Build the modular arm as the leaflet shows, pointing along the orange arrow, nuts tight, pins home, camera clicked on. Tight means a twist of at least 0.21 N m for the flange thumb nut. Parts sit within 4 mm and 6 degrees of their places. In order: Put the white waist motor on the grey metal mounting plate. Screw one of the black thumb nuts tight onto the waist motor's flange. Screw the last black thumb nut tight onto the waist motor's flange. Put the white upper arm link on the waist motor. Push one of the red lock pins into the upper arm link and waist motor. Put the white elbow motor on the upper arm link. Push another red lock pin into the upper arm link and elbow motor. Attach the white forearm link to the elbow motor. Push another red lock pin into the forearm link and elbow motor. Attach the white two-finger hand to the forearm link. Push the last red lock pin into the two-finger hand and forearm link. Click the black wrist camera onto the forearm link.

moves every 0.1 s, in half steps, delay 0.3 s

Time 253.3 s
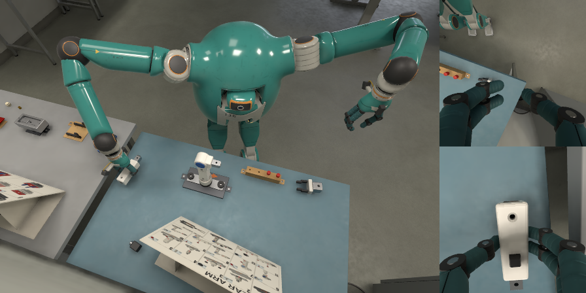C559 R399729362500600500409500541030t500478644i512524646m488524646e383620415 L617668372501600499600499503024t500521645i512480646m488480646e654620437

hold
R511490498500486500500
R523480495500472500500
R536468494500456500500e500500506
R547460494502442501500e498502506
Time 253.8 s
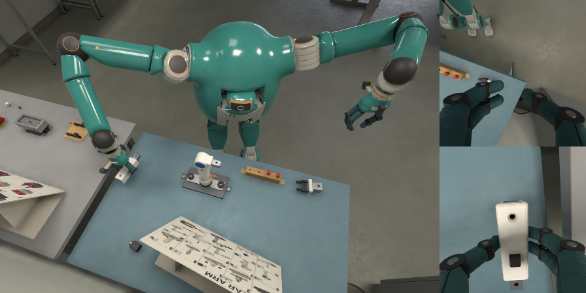C559 R399726362500600501409500540030t500478644i512524646m488524646e383619416 L617668372501600499600499503024t500521645i512480646m488480646e654620437

R557454491502430501500
R563450491500424500500
R565446490501420498500
R565446490501420498500
R565448490500418500500
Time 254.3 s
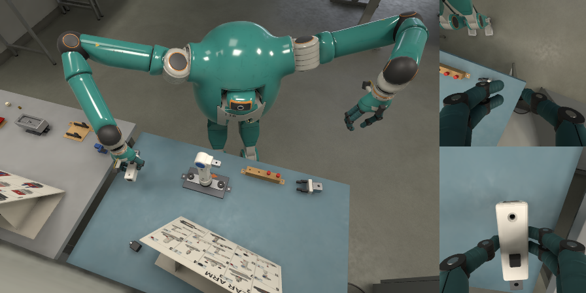C559 R411716360500600501401500490030t500478644i512524646m488524646e383619416 L617668372501600499600499503024t500521645i512480646m488480646e654620437

R565448490500420500500
R565446490501420498500
R568446488501418498500
R566448488501420498500
R566448488501418498500
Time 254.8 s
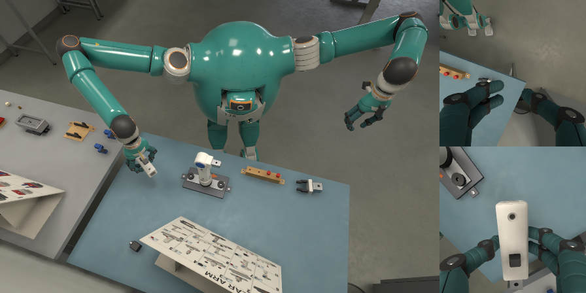C559 R429702357500600501435501424030t500478644i512524646m488524646e383620410 L617668372501600499600499503024t500521645i512480646m488480646e654620437

R564448489500420500500
R564448489500420500500e520502439
R566446488501418498500
R566448488501418498500
R568452488501420498500
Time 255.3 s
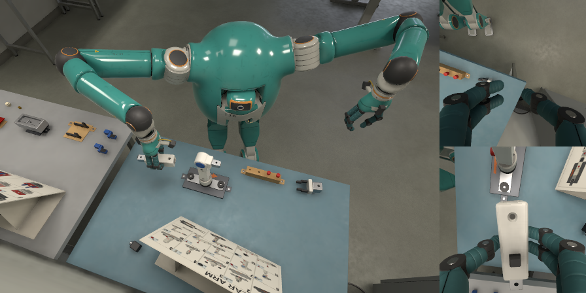C559 R446688354501600501505501400030t500478644i512524646m488524646e386622396 L617668372501600499600499503024t500521645i512480646m488480646e654620437

R569456486499420497500t500529487m500474490
R573466486499420497500
R577476487500420500500
R579484486498418499500e563502427
R582490485499418497500e564500434
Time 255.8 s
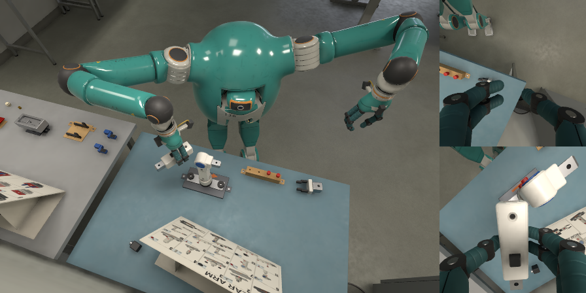C559 R464675351501600502573501431030t500478645i512524646m488524646e396623377 L617668372501600499600499503024t500521645i512480646m488480646e654620437

R582500485499420497500
R582508485499420497500
R582514485499420497500
R582518485499418497500
R579520486497418497500
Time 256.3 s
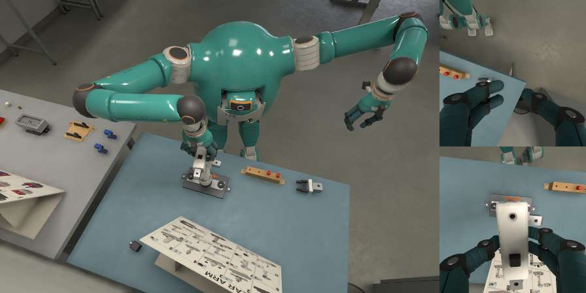C559 R486673347501600503600499500030t500478645i512524646m488524646e415625358 L617668372501600499600499503024t500521645i512480646m488480646e654620437

R578524485498420495500
R571534487499420497500e563524472
R564544489499422497500
R550546492497430497500
R531544496497444497500
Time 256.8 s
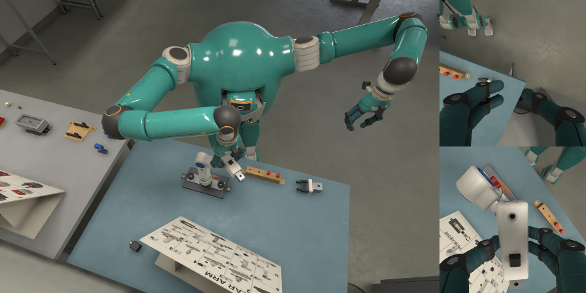C559 R507678343501600504572497569030t500478645i512524646m488524646e435633347 L617668372501600499600499503024t500521645i512480646m488480646e654620437

R506526502499466497500
R487512506499482497500
R485504505
hold
R500498500
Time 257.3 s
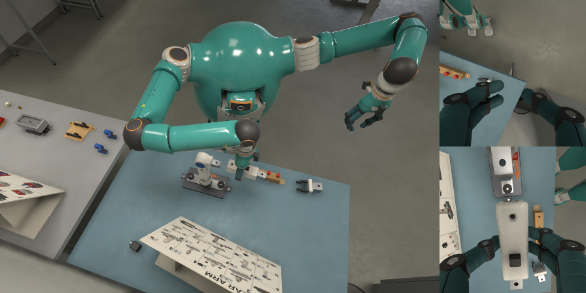C559 R516688342501600504530496595030t500478645i512524646m488524646e440639345 L617668372501600499600499503024t500521645i512480646m488480646e654620437

hold
hold
R493498502501500503500
R487498502
R485498501
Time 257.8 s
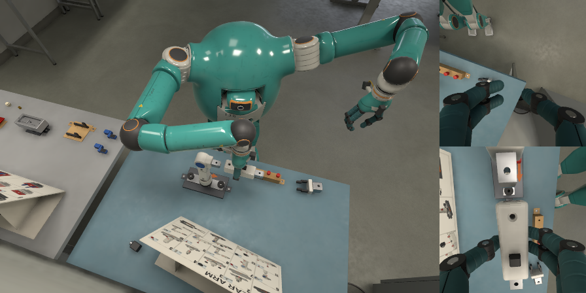C559 R514689342502600503528496596030t500478645i512524646m488524646e439639345 L617668372501600499600499503024t500521645i512480646m488480646e654620437

R487500500t500528488i500474489
R489500500
R491500501
R493498502
R492498504499500502500
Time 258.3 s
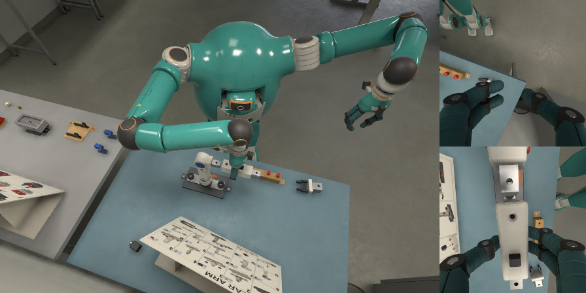C559 R511689342500600504528496596030t500477645i512524646m488524646e437639346 L617668372501600499600499503024t500521645i512480646m488480646e654620437

R488500504
R483500507
R479500505
R479498505
R481498506
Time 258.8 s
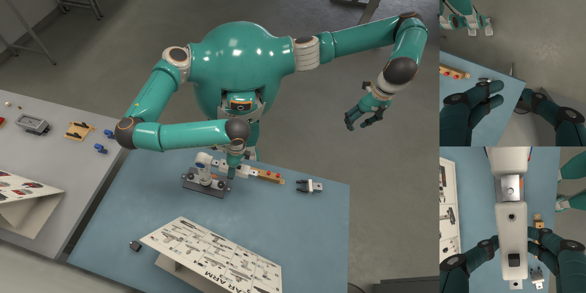C559 R509689343500600504528497596030t500477645i512524646m488524646e434639347 L618668372501600499600499503024t500521645i512480646m488480646e654620437

R483498507
R485500505
R490500503
hold
R498498499502500501500
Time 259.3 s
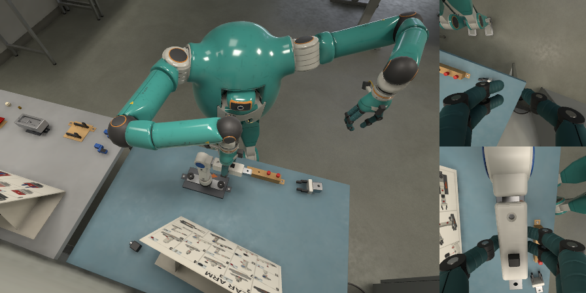C559 R503689345500600503528497596030t500477645i512524646m488524646e429639349 L617668372501600499600499503024t500521645i512480646m488480646e654620437

hold
hold
R499500502t500522491i500481493m500481493
Rt500508498i500493498m500493498
Rt500499500i500501500m500501500
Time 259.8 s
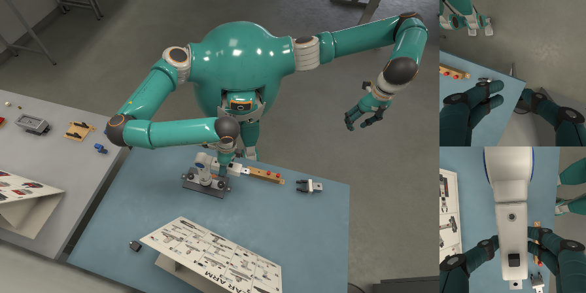C559 R503689345500600504528496596030t500477645i512524646m488524646e429639349 L617668372501600499600499503024t500521645i512480646m488480646e654620437

Rt500498500i500502500m500502500
Rt500497500i500503500m500503500
Rt500496500i500504500m500504500
Rt500491500i500508500m500508500
hold
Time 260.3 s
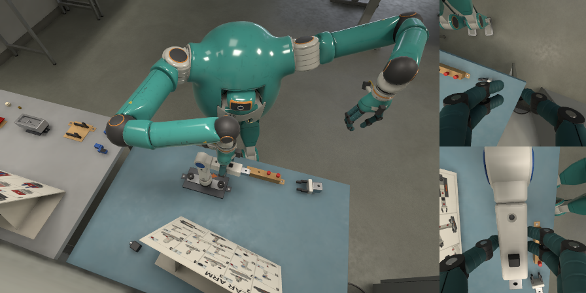C559 R503689345500600504528496596035t500474645i512526646m488526646e429639349 L617668372501600499600499503024t500521645i512480646m488480646e654620437

hold
Rm500502500
hold
hold
hold
R501490498
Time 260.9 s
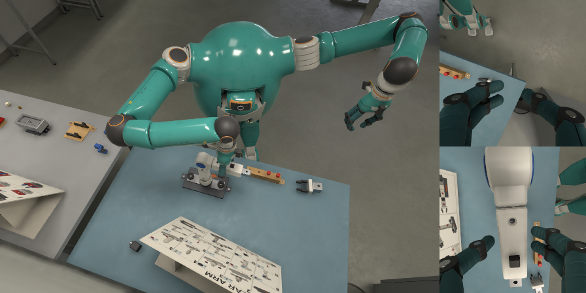C559 R502689345500600504528496596052t500465645i512534646m488534646e429639349 L617668372501600499600499503024t500521645i512480646m488480646e654620437

R501478498
R502464501
R510454502e511468500
R542456509
R574468518498500499500
R596490524
R600506523
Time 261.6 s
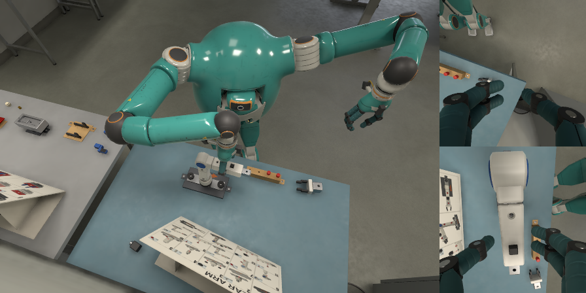C559 R504680345500600504529496596052t500465645i512534646m488534646e433633348 L617668372501600499600499503024t500521645i512480646m488480646e654619437

R596530524
R585552522498500499500
R570574519497498501500e568530495
R555588513e552538497
R547596513498500499500
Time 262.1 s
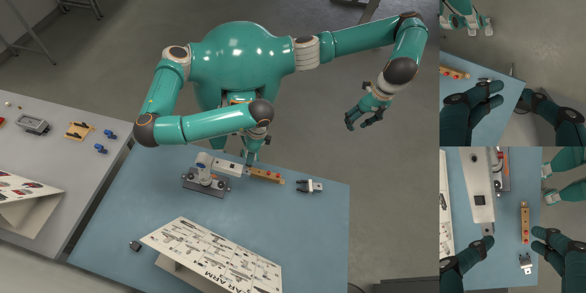C559 R529682351499600503528497596052t500465645i512534646m488534646e458635343 L617668372501600499600499503024t500521645i512480646m488480646e654619437

R543598511
R539592510496500499500
R535586508
R523568506
R513550505
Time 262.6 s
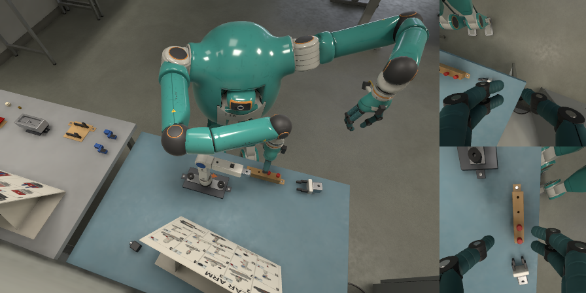C559 R543706355499600502528499596052t500465645i512534646m488534646e471648344 L617668372501600499600499503024t500521645i512480646m488480646e654620437

R506526502
hold
hold
hold
R501512498t500504500i500496500m500496500
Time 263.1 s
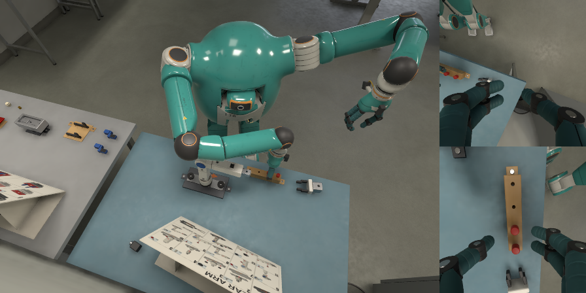C559 R548720357499600501528500596052t500465645i512534646m488534646e475654345 L617668372501600499600499503024t500521645i512480646m488480646e654620437

R499526497t500512500i500488500m500488500
R498532499
R500528500t500503500i500498500m500498500
R500522500t500512497i500491498m500490498
R500516500t500502500i500499500m500498500
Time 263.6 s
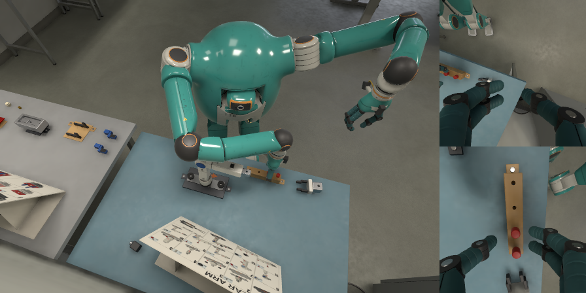C559 R548724356499600501528500596035t500474645i512526646m488525647e475657345 L617668372501600499600499503024t500521645i512480646m488480646e654620437

R500510500t500513496i500489497m500489497
Rt500498501i500500501m500501501
Rt500505498i500496499m500496499
Rt500494503i500503502m500504502
Rt500500502i500499501m500498501
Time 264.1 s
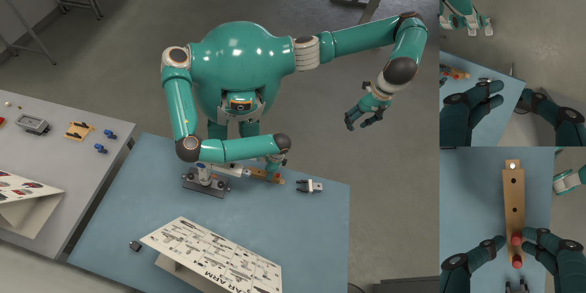C559 R548728356499600501528500596017t500484643i512518645m488517645e475659346 L617668372501600499600499503024t500521645i512480646m488480646e654620437

Rt500501502i500498501m500497501
Rt500504500i500496500
Rt500505500i500496500m500495500
Rt500505500i500496500m500495500
Rt500505500i500496500m500495500
Rt500505500i500496500m500495500
Rt500505500i500495500m500495500
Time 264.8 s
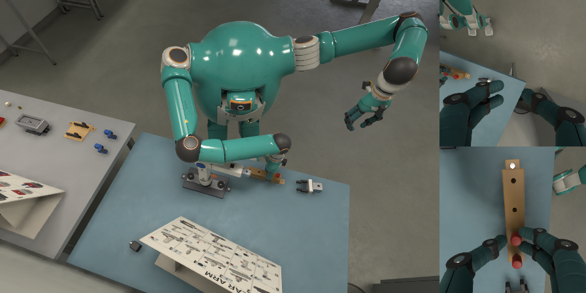C559 R548728357499600501528500596013t500485645i512516646m488515647e475659346 L617668372501600499600499503024t500521645i512480646m488480646e654620437

Rt500502499i500499499m500498499
Rt500506497i500496498m500496498
Rt500510495i500493497m500494497
Rt500510495i500492497m500493497
Rt500510496i500491497m500493497
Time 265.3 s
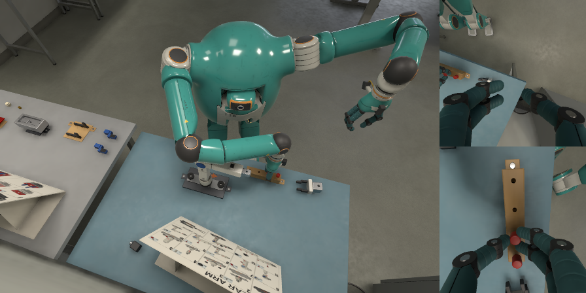C559 R548728357499600501528500596007t500488646i512513647m488511647e475659346 L617668372501600499600499503024t500521645i512480646m488480646e654620437

hold
R500498500
R500486500i500490497
R500472500
R500464500
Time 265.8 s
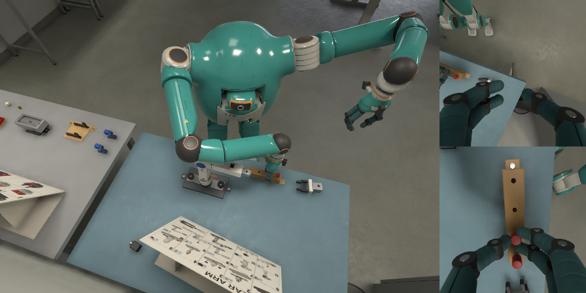C559 R548728357499600501528500596004t500490645i512513646m488509646e475659346 L617668372501600499600499503024t500521645i512480646m488480646e654620437

R500464500
R500462500e499472496
R500462500
R500476500
R500492500
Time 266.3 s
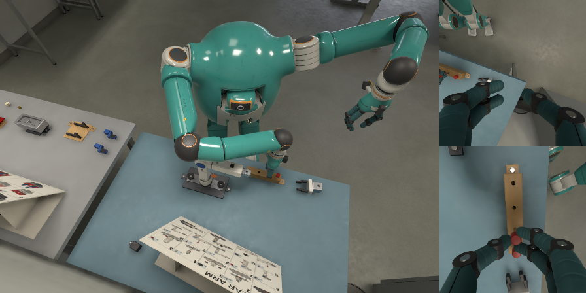C559 R548720357499600501528500596004t500490645i512513647m488509646e474654345 L617668372501600499600499503024t500521645i512480646m488480646e654620437

hold
hold
R488488504500504500500
R473474509502508501500
R456458516502512501500
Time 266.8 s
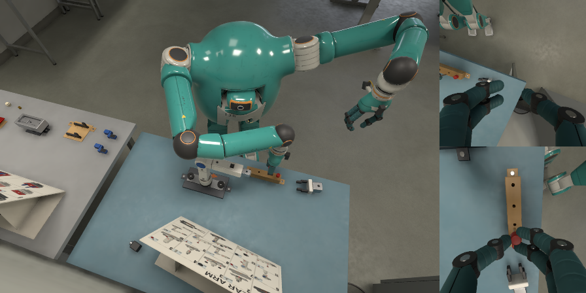C559 R548716356499600500528500596004t500490645i512513647m488509646e475652344 L617668372501600499600499503024t500521645i512480646m488480646e654620437

R444448520502514501500
R435438521501516503500
R431434520503518503500i500490496m500495499
R431432515503520503500
R428432506503520503500
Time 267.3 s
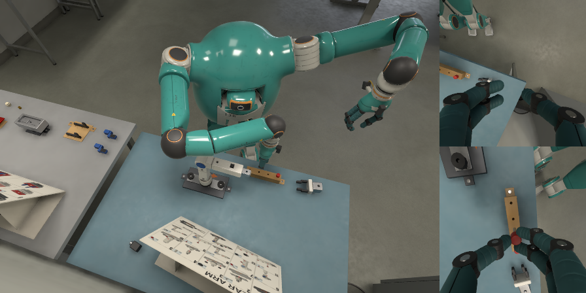C559 R535704361499600501538499592004t500490645i512513647m488509646e463645343 L617668372501600499600499503024t500521645i512480646m488480646e654620437

R429430491501520503500e431452509
R432432477501520503500e431452514
R433434467502520505500
R434434459502520505500
R437436456501520503500
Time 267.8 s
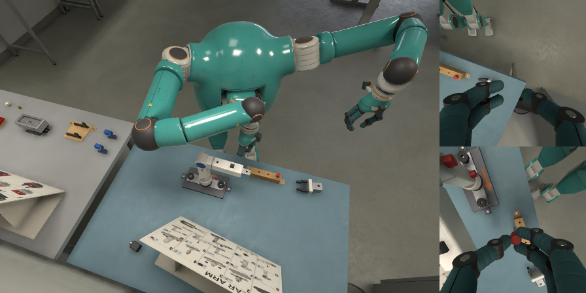C559 R516686360497600503555499584003t500490645i512513647m488509646e445634344 L617668372501600499600499503024t500521645i512480646m488480646e654620437

R437438456501520503500
R443446463501516503500e453454530
R452456468501514503500e459452530
R470484478499510502500
R484512490t500509496i500489495
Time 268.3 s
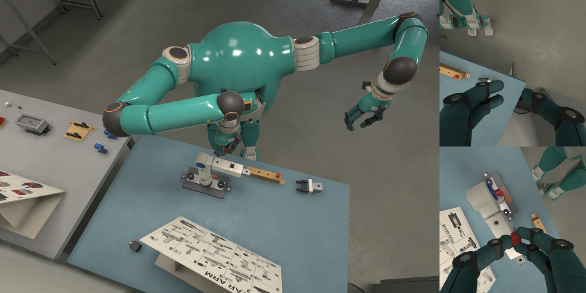C559 R500669349495600505569500573003t500490645i512513647m488509646e429624351 L617668372501600499600499503024t500521645i512480646m488480646e654620437

R495516496
hold
hold
hold
R500504500
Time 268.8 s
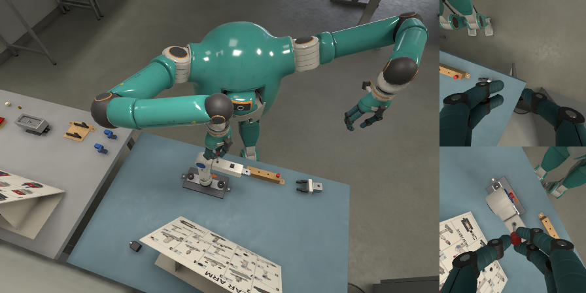C559 R495669346495600505572500569003t500490645i512513646m488508646e425623353 L617668372501600499600499503024t500521645i512480646m488480646e654620437

R500510500
R499512502
R499510502
R498508499499502502500
R498508499
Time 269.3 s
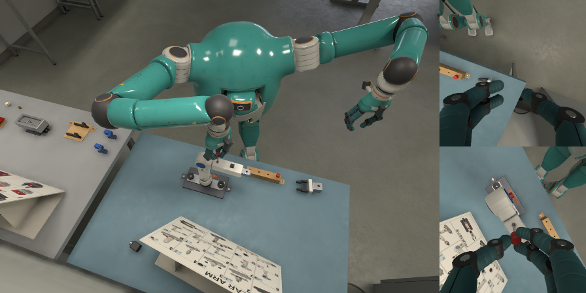C559 R495670346495600505572500570003t500490645i512513646m488508646e425623353 L617668372501600499600499503024t500521645i512480646m488480646e654620437

R500508500500500500500
R500510500
R500514500
R500518500
R500520500
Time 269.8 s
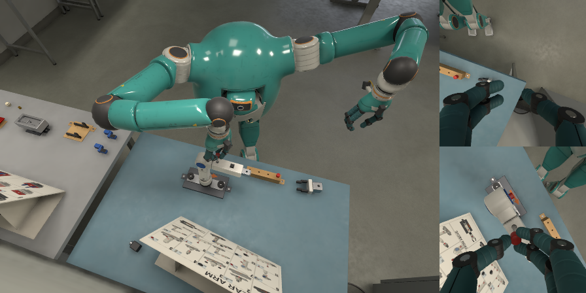C559 R495673346494600505572501569003t500490645i512513646m488508646e425624353 L617668372501600499600499503024t500521645i512480646m488480646e654620437

R498520499
R497520501
R499520502
R500520500
R500518500
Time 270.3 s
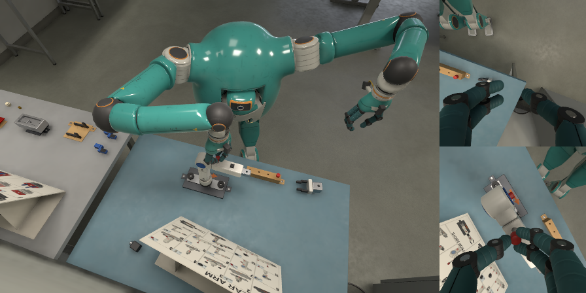C559 R495678347494600505572501569003t500490645i512513646m488508646e424627352 L617668372501600499600499503024t500521645i512480646m488480646e654620437

R500514500
R500508500
R500504500
hold
hold
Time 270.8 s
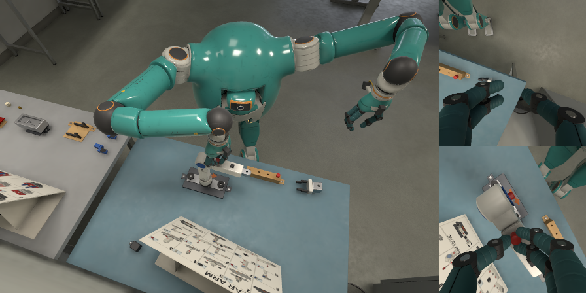C559 R495682347494600505572501569003t500490645i512513646m488508646e424629352 L617668372501600499600499503024t500521645i512480646m488480646e654620437

Rt500504498i500495498m500498499 L496514492500512500500t500509500i500491500m500491500
Rt500501500i500499500m500500501 L491528484500524500500t500517500i500483500m500483500
Rt500499500i500501500m500502500 L485544477500538500500
Rt500497500i500503500m500503500 L479556469500552500500i500490500m500490500
R500492500t500496500i500504500m500504500 L476570461501564498500
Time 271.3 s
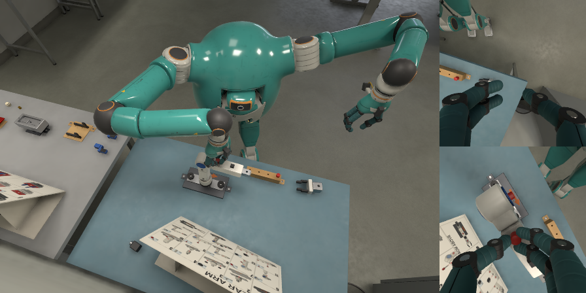C559 R495682347494600505572501569004t500489645i512513646m488509647e424629352 L617671371501600499600499494038t500528645i512473646m488473647e654620436

R498480499t500491500i500508500m500511500 L471578456501572498500
R487470500t500492500m500510500 L469582455500576500500
R471468502i500503500m500507500 L469584455500576500500
R442472509499500497500e446480538 L471584456500576500500e484510426
R415478512e420482558 L470584453500578500500
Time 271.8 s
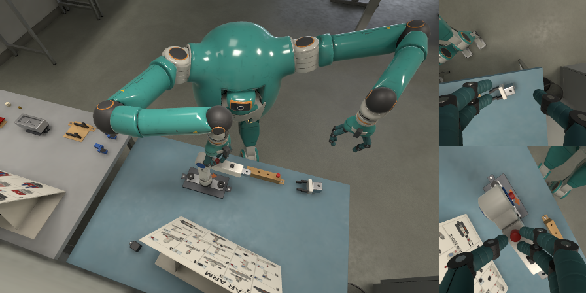C559 R494678347494600505572501569020t500481646i512520647m488517647e423628353 L610690360501600500579499439057t500538645i512463646m488463647e653620421

R399482515499500497500i500499500 L470580453499578502500
R396486518499500497500 L471580458499574502500
R396488518498500499500 L475576463498566499500
R396486518498500499500 L478568467498558499500
R396486516499500497500 L485554477500538500500
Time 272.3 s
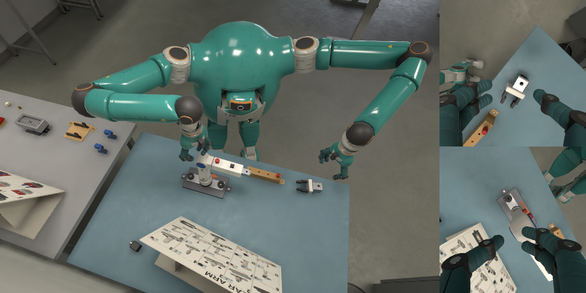C559 R472673350497600504572500569024t500479645i512521647m488520647e403624369 L602712348500600500520500402058t500538645i512463646m488463647e647625400

R396488516497500497500 L491540488500522500500
R399488515 L498522495
R407488515498500499500
R428490512
R449494507
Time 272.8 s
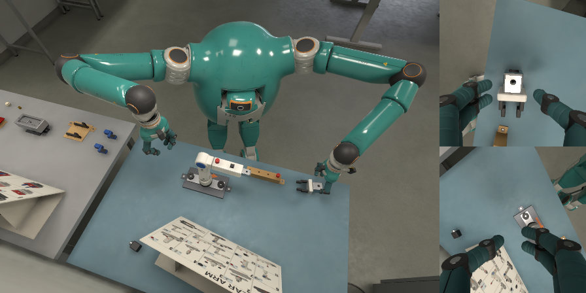C559 R444669354499600501572499569024t500479645i512520647m488520647e386620399 L598726343501600500488500401058t500538645i512463646m488463647e644632391

R475498504 L500500500
hold
R500500500
hold
L500502500
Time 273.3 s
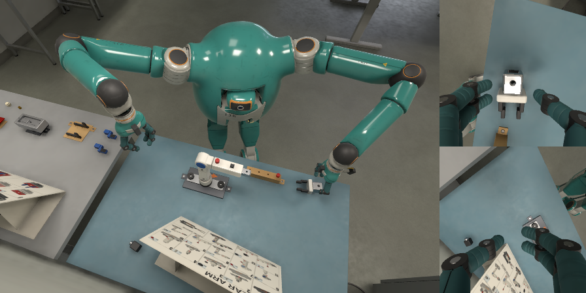C559 R432668356500600501572499569024t500479645i512520647m488520647e384617411 L598726343501600500488500401058t500538645i512463646m488463647e644632391

L503516499
L503534499499502502500
L503542499
L502542501
L500532500
L499522502
L500512500
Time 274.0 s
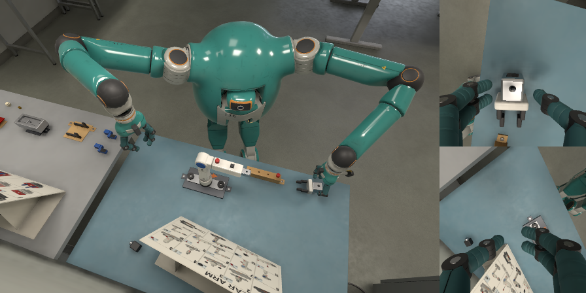C559 R433668356500600501572499569024t500479645i512520647m488520647e384617411 L599733343500600499487499401058t500538645i512463646m488463647e643636389

hold
hold
hold
Lt500492500i500508500m500508500
Lt500488500i500512500m500512500
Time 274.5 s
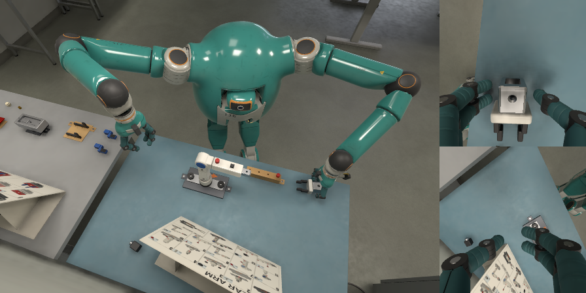C559 R433668356500600501572499569024t500479645i512520647m488520647e384617411 L599737343500600499487499401058t500538645i512463646m488463647e643638388

Lt500488500i500512500m500512500
Lt500489500i500512500m500512500
Lt500497500i500502500m500503500
Lt500488496i500509497m500509497
Lt500477490i500517494m500518493
Lt500470486i500523492m500523491
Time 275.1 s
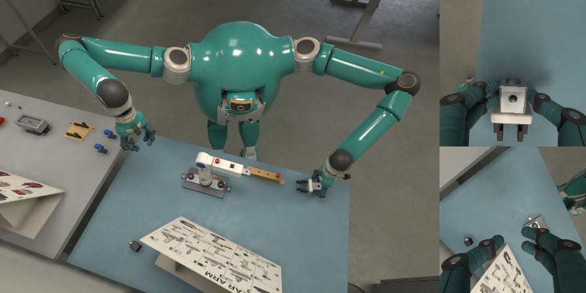C559 R433668356500600501572499569024t500479645i512520647m488520647e384617411 L599737343500600499487499401033t500526646i512475647m488475647e643637388

Li500522492
Lt500471487i500524492m500524491
L500494500
L500486500
L500474500e501480504
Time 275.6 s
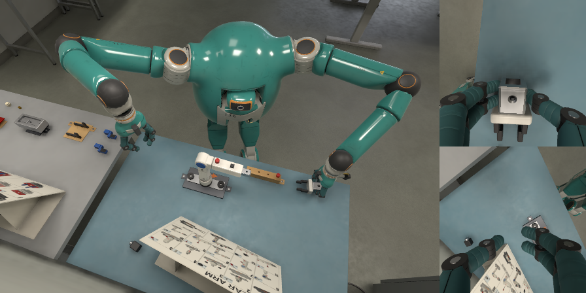C559 R433668356500600501572499569024t500479645i512520647m488520647e384617411 L599737343500600499487499401030t500523644i512476646m488477646e643638388

L500464500
L500460500
L500464500
L499476502
L497488501
